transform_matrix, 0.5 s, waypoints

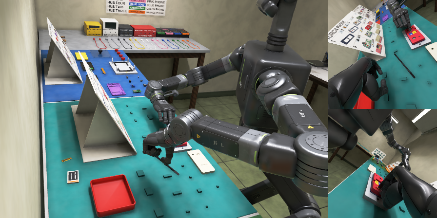R 326 25 28, -31 53 -79, -39 69 61, 0, tips 21 44 80, 17 48 125, 6 44 75, -10 40 66, -23 38 60. L 343 308 84, 0 0 -100, -72 69 0, 6, tips 18 -32 107, 18 -63 107, 6 -43 74, -10 -40 66, -21 -39 60. Base. Camera 306 993 634, 6 -88 -47, -99 -13 12
right matrix: -0.868 -0.390 -0.308 0.326 -0.496 0.686 0.532 0.025 0.004 0.615 -0.789 0.028; gripper: 0.000; thumb: 0.021 0.044 0.080; index: 0.017 0.048 0.125; middle: 0.006 0.044 0.075; ring: -0.010 0.040 0.066; little: -0.023 0.038 0.060
left matrix: -0.690 -0.724 0.001 0.343 -0.724 0.690 -0.003 0.308 0.001 -0.002 -1.000 0.084; gripper: 0.006; thumb: 0.018 -0.032 0.107; index: 0.018 -0.063 0.107; middle: 0.006 -0.043 0.074; ring: -0.010 -0.040 0.066; little: -0.021 -0.039 0.060
base: 0.000 0.000 0.000

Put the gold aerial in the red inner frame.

right matrix: -0.868 -0.447 -0.215 0.356 -0.496 0.786 0.370 0.018 0.003 0.428 -0.904 0.060; thumb: 0.021 0.045 0.080; index: 0.016 0.048 0.124; middle: 0.006 0.043 0.075; ring: -0.010 0.040 0.067
left matrix: -0.690 -0.724 0.001 0.344 -0.724 0.690 -0.003 0.307 0.001 -0.002 -1.000 0.084; thumb: 0.018 -0.031 0.107
base: 0.000 0.000 0.001
